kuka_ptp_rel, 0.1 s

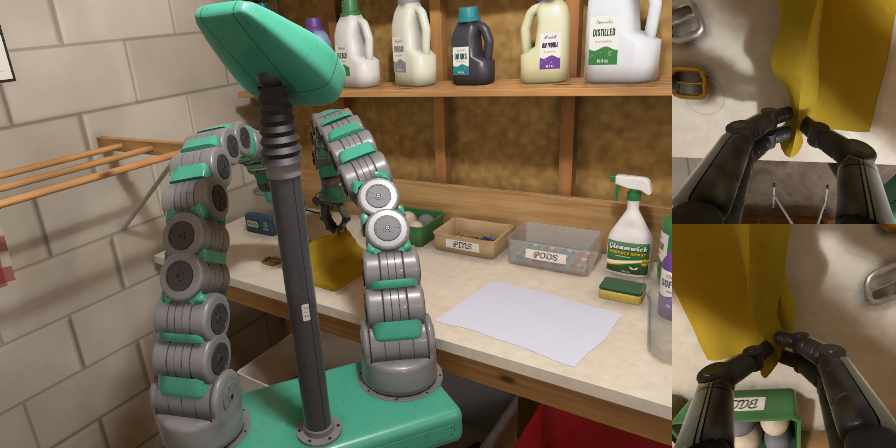R joints 17 13 -8 14 13 28 -42, 687 -276 88, 0 0 -100, 83 56 0, 0, tips 0 -18 144, 12 -3 142, -12 -2 142. L joints -35 10 4 20 -2 20 65, 583 -124 86, 11 -17 -98, -83 -56 0, 3, tips 0 23 144, 12 3 145, -12 3 143. Camera -921 160 701, 91 -25 -34, -30 -95 -10

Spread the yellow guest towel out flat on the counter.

R: PTP_REL {A1 -0.13, A2 0.46, A3 -0.16, A4 -0.51, A5 -0.04, A6 0.20, A7 0.82}
L: PTP_REL {A1 0.52, A2 0.27, A3 0.29, A4 -0.19, A5 -0.30, A6 0.00, A7 -0.85}
L: GRIP(0.0)
